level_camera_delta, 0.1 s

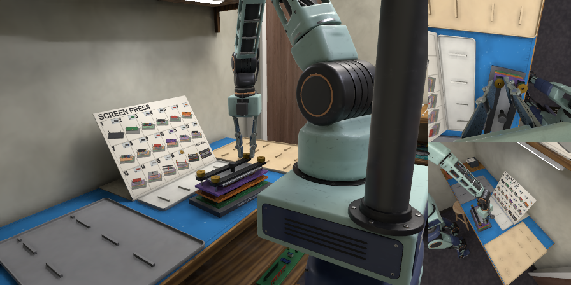R 88 314 970, 0 100 0, 95 0 -31, 24. Base. Camera 430, -1 28 96, 100 5 0

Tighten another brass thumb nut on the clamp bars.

R501500499500560500476 B500500500
